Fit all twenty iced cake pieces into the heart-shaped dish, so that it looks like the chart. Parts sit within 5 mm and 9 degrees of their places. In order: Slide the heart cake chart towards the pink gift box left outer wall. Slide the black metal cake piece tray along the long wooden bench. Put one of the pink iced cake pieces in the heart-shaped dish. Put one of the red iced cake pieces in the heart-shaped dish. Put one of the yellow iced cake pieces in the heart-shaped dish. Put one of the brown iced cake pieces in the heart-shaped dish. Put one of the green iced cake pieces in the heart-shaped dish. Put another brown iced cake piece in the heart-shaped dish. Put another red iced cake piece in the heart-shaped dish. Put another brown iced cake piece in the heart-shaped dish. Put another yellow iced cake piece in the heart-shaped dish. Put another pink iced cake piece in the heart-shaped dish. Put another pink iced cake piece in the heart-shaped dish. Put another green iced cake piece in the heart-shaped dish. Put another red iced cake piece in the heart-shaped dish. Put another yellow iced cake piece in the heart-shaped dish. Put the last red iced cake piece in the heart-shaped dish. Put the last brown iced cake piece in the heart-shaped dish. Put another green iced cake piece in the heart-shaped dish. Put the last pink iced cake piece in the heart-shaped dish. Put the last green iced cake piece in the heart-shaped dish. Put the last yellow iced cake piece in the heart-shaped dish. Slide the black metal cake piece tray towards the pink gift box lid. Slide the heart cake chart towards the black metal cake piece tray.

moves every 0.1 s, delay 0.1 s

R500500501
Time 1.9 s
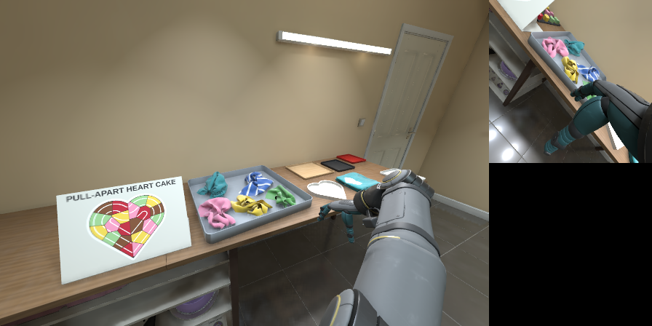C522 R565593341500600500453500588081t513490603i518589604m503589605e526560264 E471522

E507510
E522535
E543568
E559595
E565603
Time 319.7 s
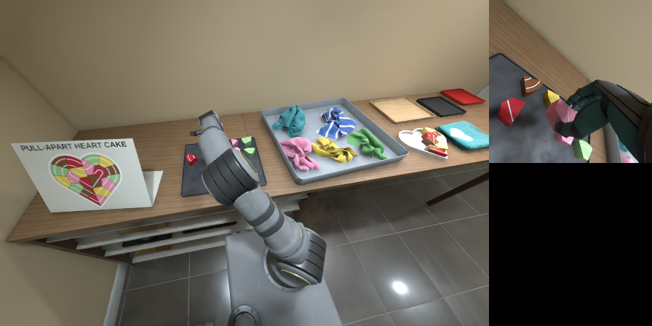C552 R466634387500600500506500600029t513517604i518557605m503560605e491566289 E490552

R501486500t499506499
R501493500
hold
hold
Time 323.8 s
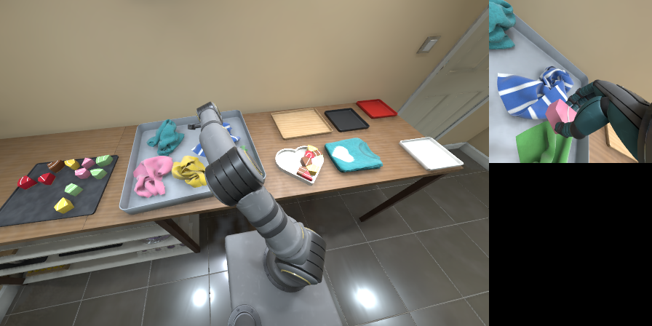C552 R466628387500600499505501600029t512517604i518557605m503560605e488564287 E490552

B501426501
B501429501
B501431501
B501433500
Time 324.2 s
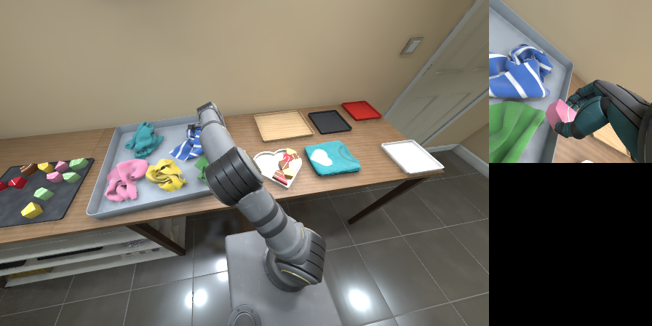C552 R466628387500600499505501600029t512517604i518557605m503560605e489564287 E490552

B501436500
B501439500
B501442501
B501446501
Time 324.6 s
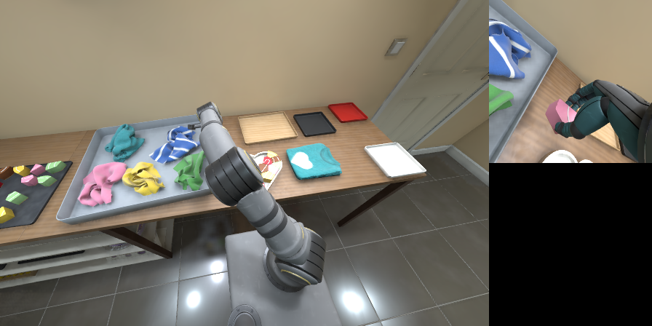C552 R466628387500600499505501600029t512517604i518557605m503560605e489564288 E490552

B501449500
B501453500
B501456500
Rt502506499m500498500 B501461500
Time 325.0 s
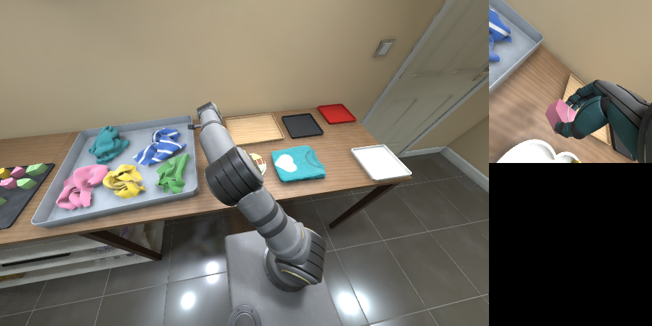C552 R466628387500600499505501600029t512517604i518557605m503560605e490564288 E490552

B500464500
B500469501
B500473501
B501478500
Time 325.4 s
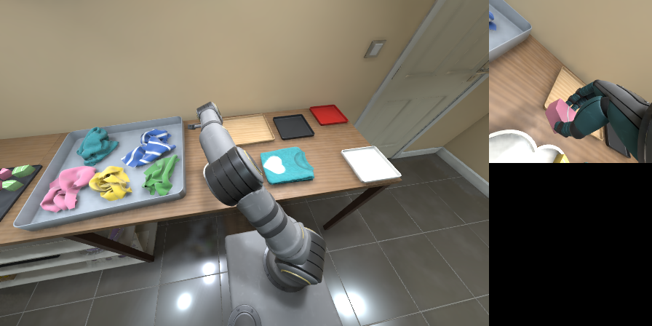C552 R466628387500600500505501600029t514517604i518558605m503559605e491564288 E490552

B501482500
B500486500
B500490500
Rt499506499
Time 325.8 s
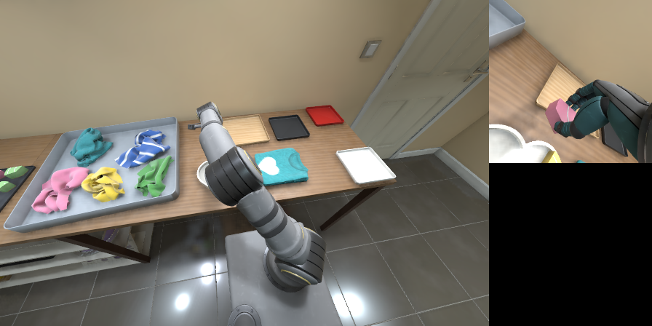C552 R466628387500600499505501600029t514517604i518558605m503559605e492564288 E490552

hold
hold
hold
hold
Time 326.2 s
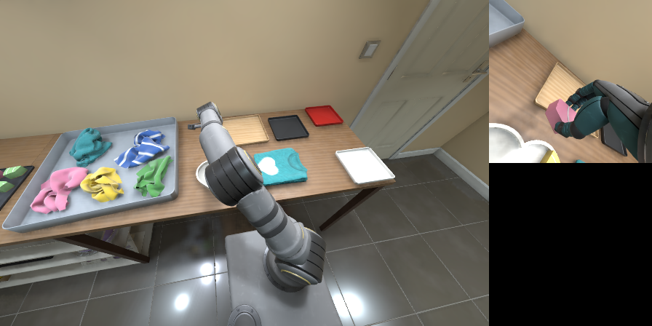C552 R466628387500600499505501600029t513517604i518558605m503560605e492564288 E490552

R501500500500498500500
R501500499500496500500
R502500497500491500500
R503500495500487500500
R504501493500482500500
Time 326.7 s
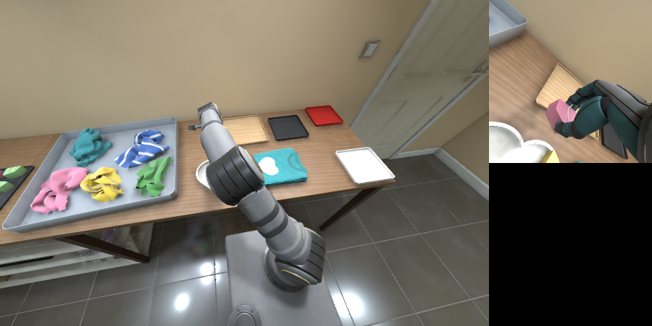C552 R466628386500600500502500600029t513517604i518558605m503560605e493563288 E490552

R504501492500479501500
R505501491500476501500
R505501491500475501500
R505501491500475500500
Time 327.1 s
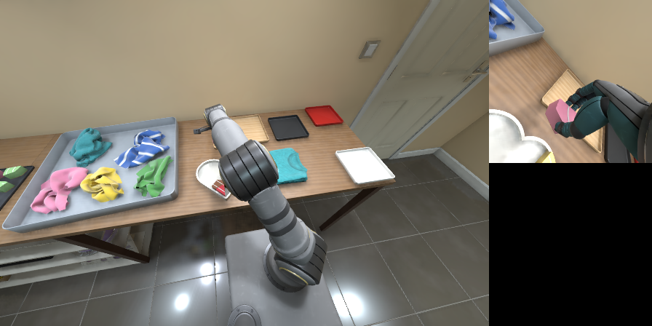C552 R467629384500600500482500598029t513517604i518558605m503560605e500559288 E490552

R504501491500475500500
R504501491500476500500
R504501491500476500500
R504500491500475501500
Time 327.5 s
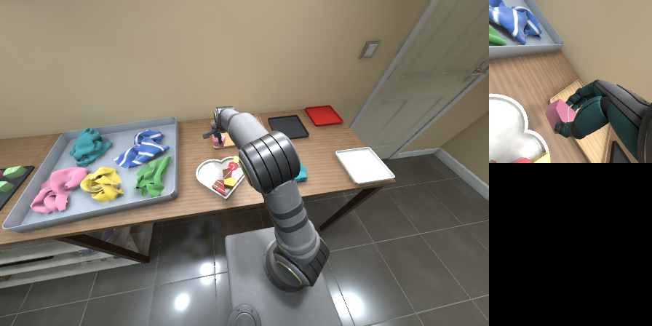C552 R468630381500600500456500590029t513517604i518558605m503560605e508556290 E490552

R504501491500475501500
R504501491500475501500
R504501491500475500500
R504501491500475500500
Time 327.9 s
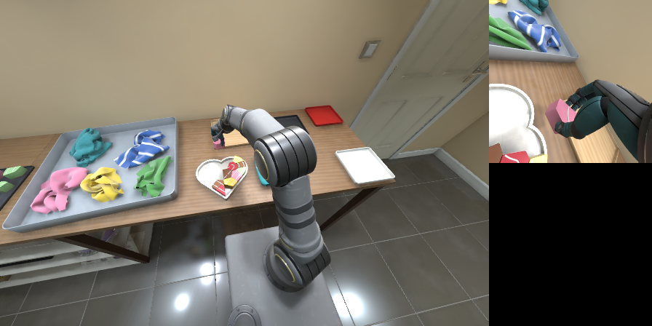C552 R469630378500600500435500576029t513517604i518558605m503560605e514555292 E490552

R504501491500475500500
R504501491500475501500
R504501491500475501500
R504501491500475501500
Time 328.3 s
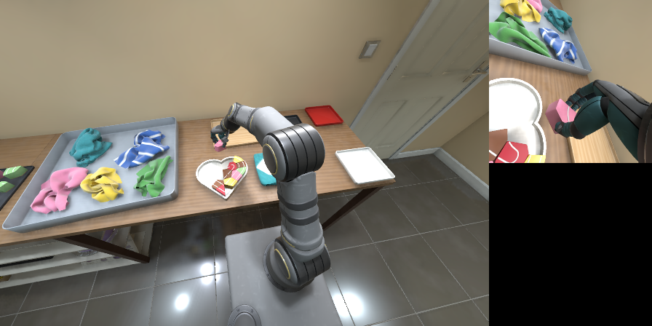C552 R470631375500600500417500556029t513517604i518558605m503560605e518555295 E490552

R504502491500475500500
R504502491499475500500
R504502491500476500500
R504502491500476500500
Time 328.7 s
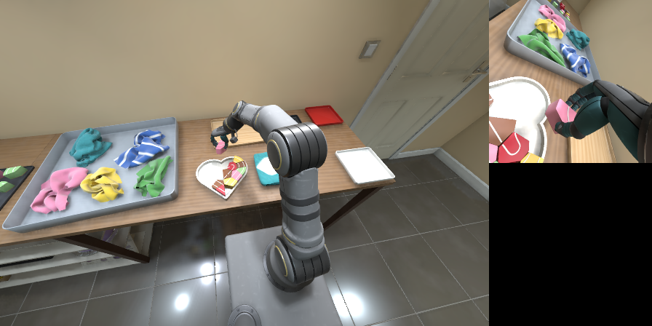C552 R471631372500600500405500532029t513517604i518558605m503560605e520556298 E490552

R504504491500476500500
R503517491500478500500
R503532492500480501500
R502544495e496516519
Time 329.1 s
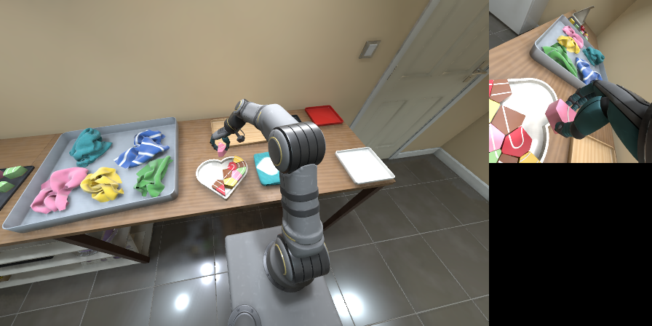C552 R472633370500600500400500507029t513517604i518558605m503560605e521559301 E490552

R502548497500492501500
R501542499
R501531499
R501518500
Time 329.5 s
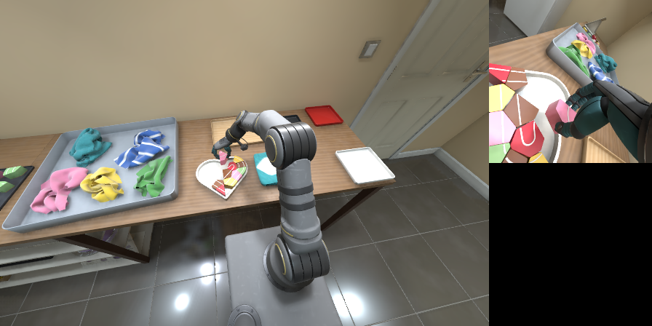C552 R473646368499600500400499495029t513517604i518558605m503560605e521563307 E490552

hold
hold
hold
hold
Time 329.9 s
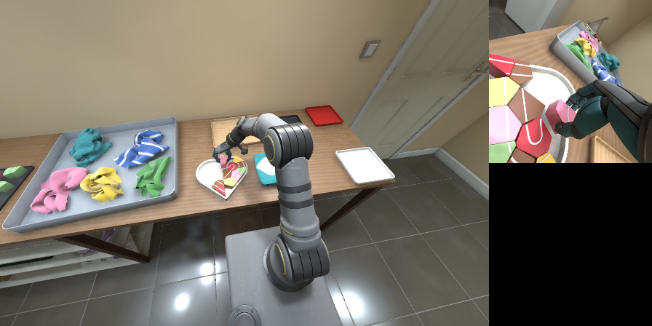C552 R473651368499600500400499495029t513517604i518558605m503560605e520565308 E490552

hold
R501500500501500500500
R501501501501499501500
R501502501502499501500
R501503500502498502500
R501504500502498501500
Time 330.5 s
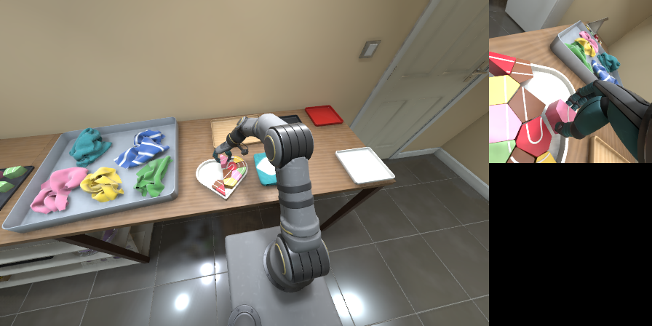C552 R473651368499600501400499494029t513517604i518558605m503560605e521565308 E490552

R501506500
R501507500
R501507500
R501506500
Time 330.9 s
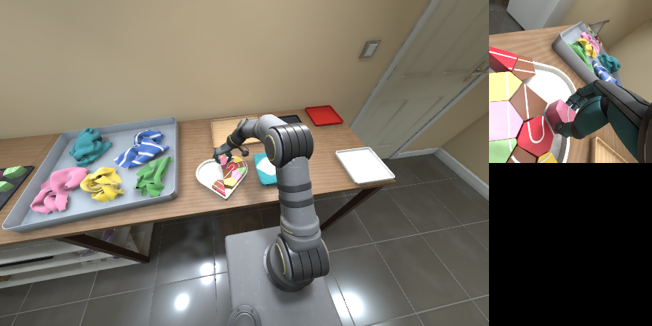C552 R473653368498600503400498493029t513517604i518558605m503560605e521565309 E490552

R501506500
R501506499
R502505498
hold
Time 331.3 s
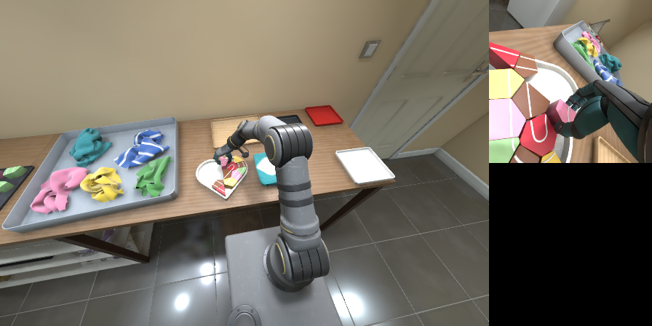C552 R473655368498600503400498493029t513517604i518558605m503560605e521566310 E490552

R502501499
hold
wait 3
R501499499500500501500
R501500499500499501500
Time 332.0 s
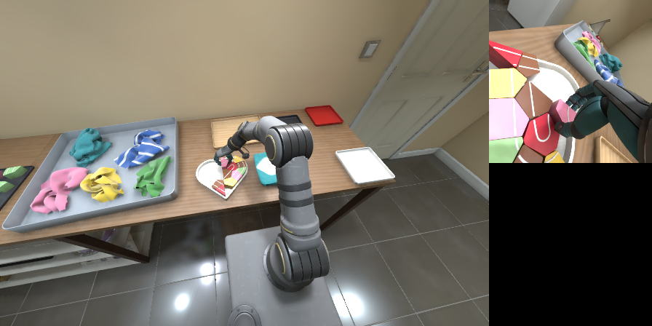C552 R473656368498600503400498493029t513517604i518558605m503560605e521566310 E490552

hold
R501501499
R501502500
R501502500499500500500
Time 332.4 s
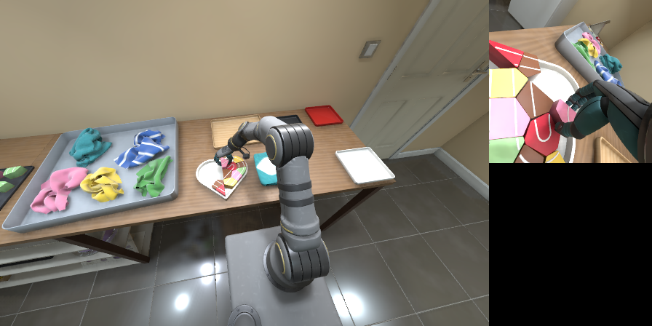C552 R474656367497600503400497492029t513517604i518558605m503560605e522566310 E490552

hold
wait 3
Rt500503500i500498500
Rt501500500i500499500m500499500
Rt500499500i500501500m500501500
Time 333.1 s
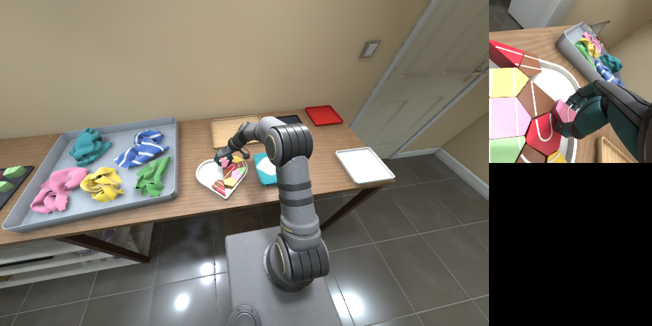C552 R474657367497600502400497492029t513517604i518558606m503560605e521567310 E490552

Rt500499500i500502500m500502500
Rt500498500i500503500m500503500
Rt500497500i500503500m500503500
hold
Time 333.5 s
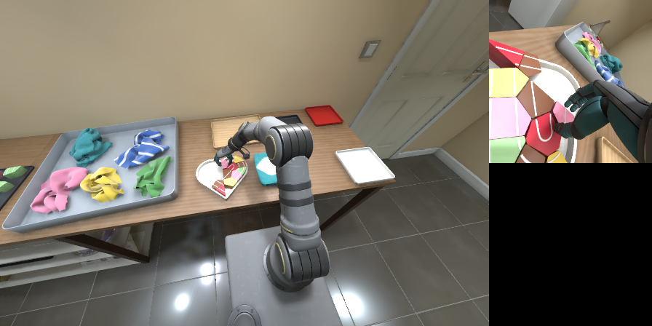C552 R474657367497600502400497492033t513515604i518560606m503562606e521567310 E490552

hold
Rm500501500
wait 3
R500494500
R501488500
R501475501t500501500i500503500m500501500
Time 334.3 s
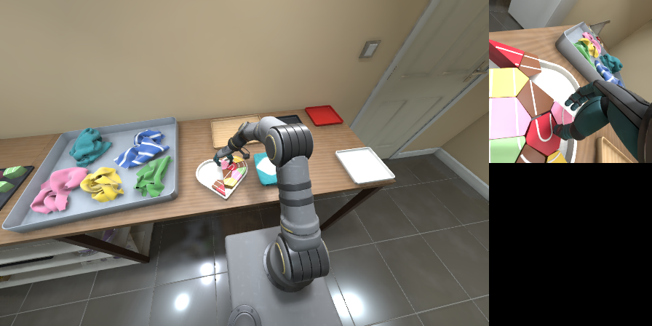C552 R474656367497600502400497492037t513513604i518562606m503564606e521567310 E490552

R501464504t500502500i500502500m501500500
R501454512500500499500
R501447520499500499500
R502445529498501498500
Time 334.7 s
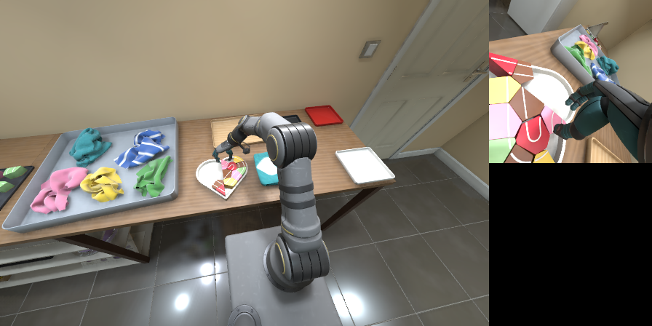C552 R474647368497600502400497492037t513514604i518564606m503564606e522564307 E490552

R503447535498501498500t500501500m500499499
R503460541498501498500
R503474544499501499500i500499500m500499500
R502487538
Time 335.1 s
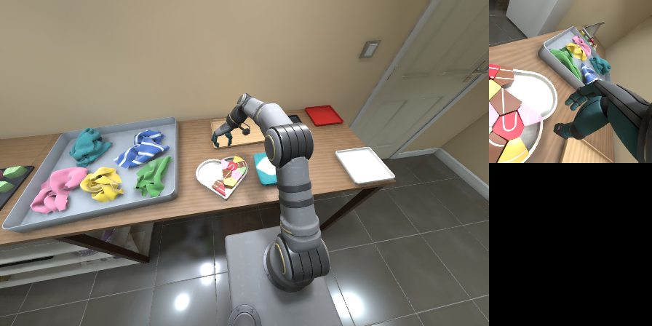C552 R474631378499600500400499493036t513515604i518564606m504563605e521566310 E490552

R502495529500501500500
R502498517
hold
hold
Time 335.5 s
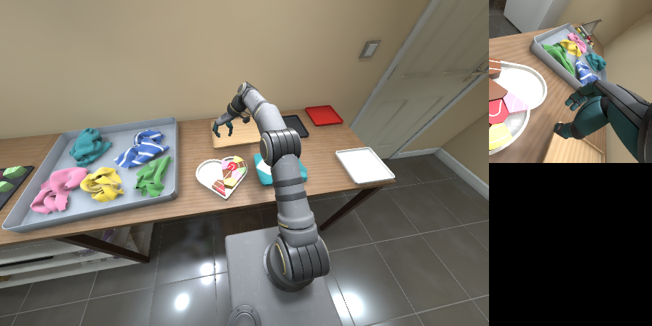C552 R475628388500600500400500494035t513515604i518563606m504563605e519576317 E490552

hold
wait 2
B500501500
B500504500
B500508500
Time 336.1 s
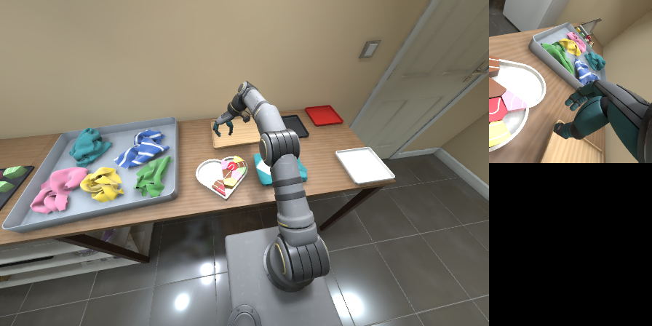C552 R475628389500600500400500494035t513515604i518563606m504563605e519577318 E490552

B501513500
B501518500
B501523500
B501527500
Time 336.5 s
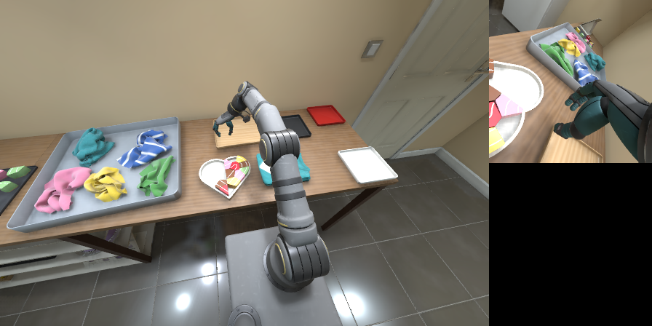C552 R475628389500600500400500494035t513515604i518563606m504563605e519577318 E490552

B502532500
B502536500
B502541500
B502544500
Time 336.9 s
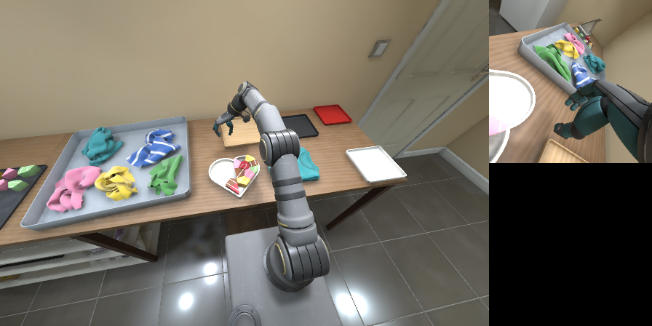C552 R475628389500600500400500494035t513515604i518563606m504563605e519577318 E490552

B502548499
B503552499
B503556500
R499500500 B503559500
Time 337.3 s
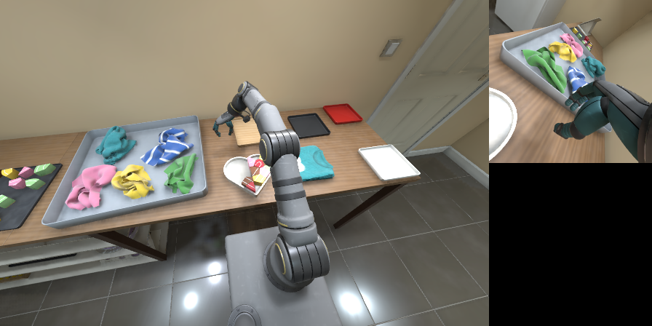C552 R475628389500600500400500494035t513515604i518563606m504563605e519577318 E490552

B503562500
B503565500
B503568500
B503571499
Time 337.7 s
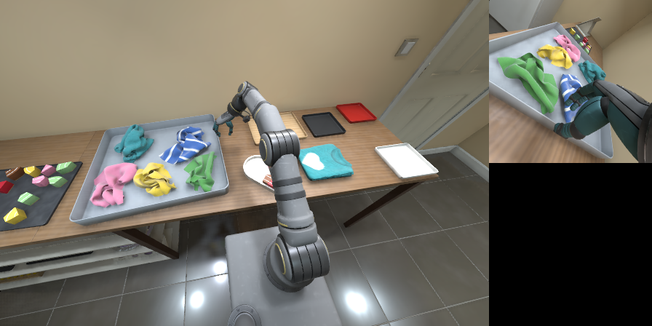C552 R475628389500600500400500494035t513515604i518563606m504563605e519577318 E490552

B503573499
B504574500
B504576500
B504578500
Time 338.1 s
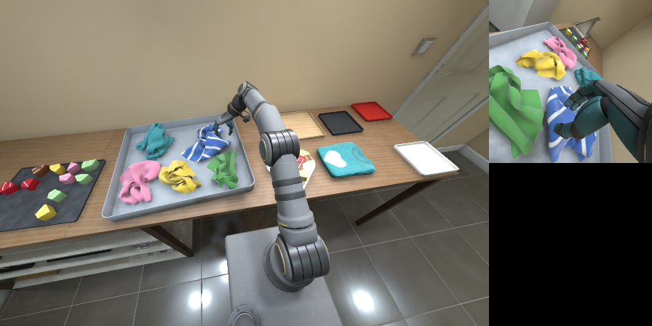C552 R475628389500600500400500494035t513515604i518563606m504563605e519577318 E490552

B503579500
B504580500
B504580499
B504581499
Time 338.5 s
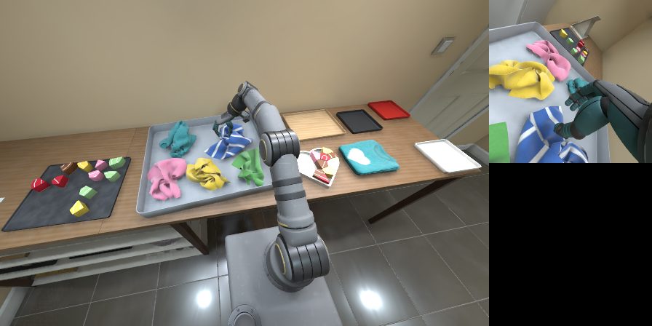C552 R475628389500600500400500494035t513515604i518563606m504563605e519577318 E490552

B504581500
B504581500
B504580500
B504579499
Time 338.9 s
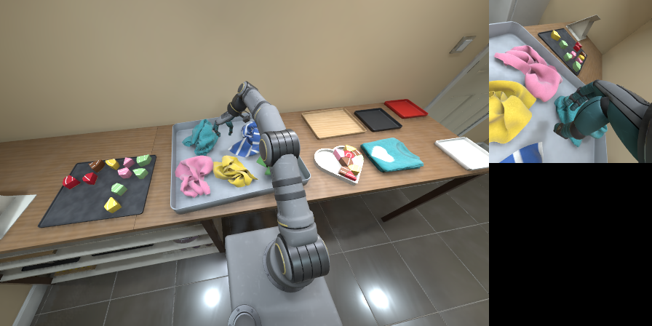C552 R475628389500600500400500494035t513515604i518563606m504563605e519577318 E490552

B504578499
B503577500
B503576500
B503574500
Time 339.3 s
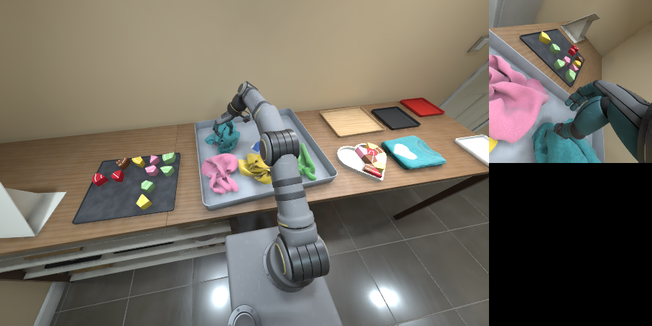C552 R475628389500600500400500494035t513515604i518563606m504563605e519577318 E490552

B504571500
B504569500
B503566499
B503564499
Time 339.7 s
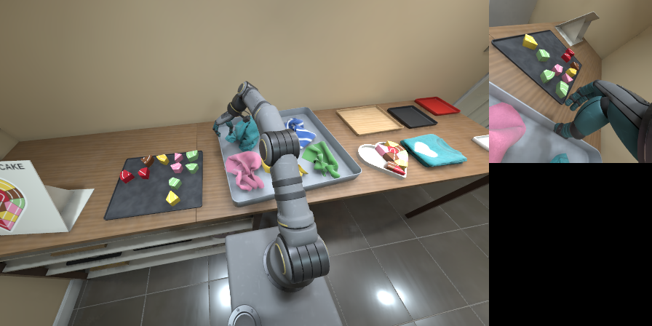C552 R475628389500600500400500494035t513515604i518563606m504563605e519577318 E490552

B503561500
B503557500
B502553500
B502550500
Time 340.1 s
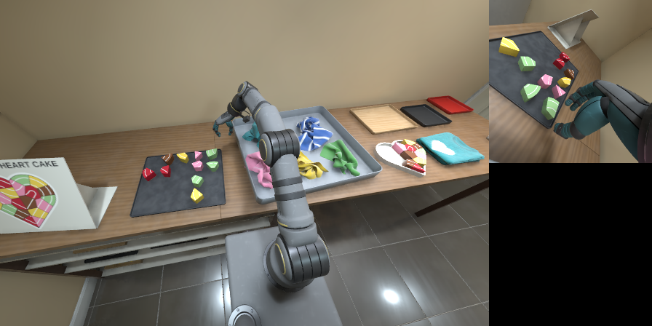C552 R475628389500600500400500494035t513515604i518563606m504563605e520577318 E490552

B502547500
B502542500
B502538500
B502534500
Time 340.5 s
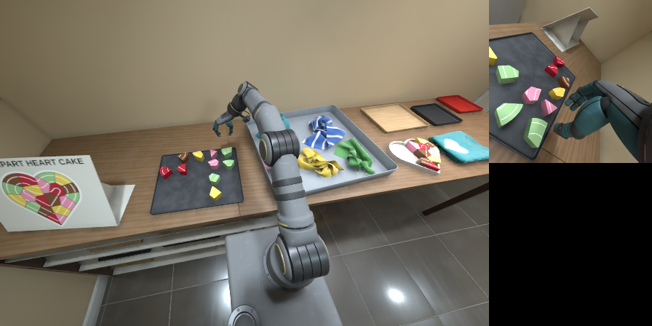C552 R475628389500600500400500494035t513515604i518563606m504563605e520577318 E490552

B502530499
B501525500
B501520500
B501515500
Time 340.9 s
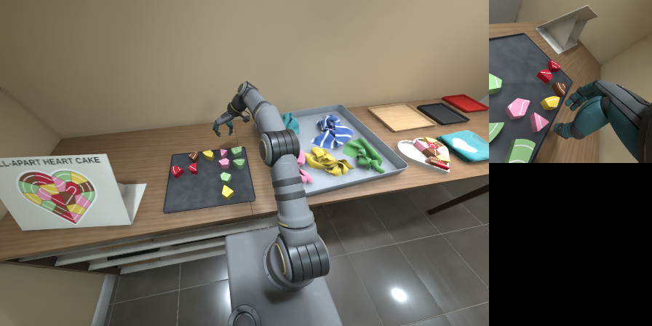C552 R475628389500600500400500494035t513515604i518563606m504563605e520577318 E490552

B501511500
B500506500
hold
hold
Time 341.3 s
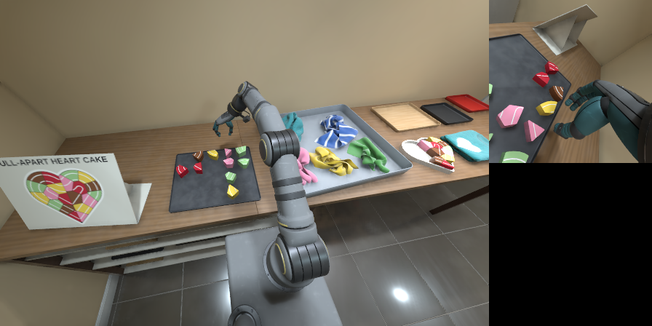C552 R475628389500600500400500494035t513515604i518563606m504563605e520577318 E490552

hold
hold
R501504500
R502509500
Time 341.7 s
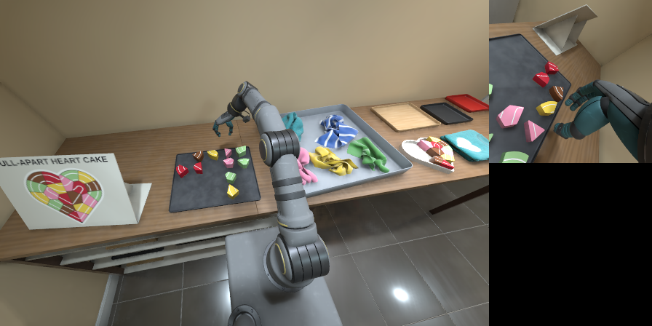C552 R475628389500600500400500494035t513515604i518563606m504563605e519577318 E490552

R503519500
R503528501
R503539501500499499500
R503546501
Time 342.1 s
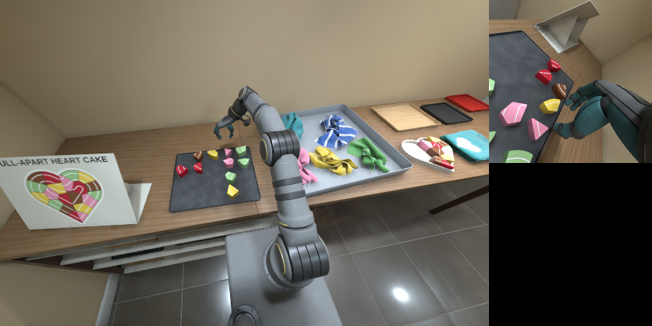C552 R475634389500600500400500494035t513515604i518563606m504563605e519578318 E490552

R503547500
R503544499
R502534500
R501524500
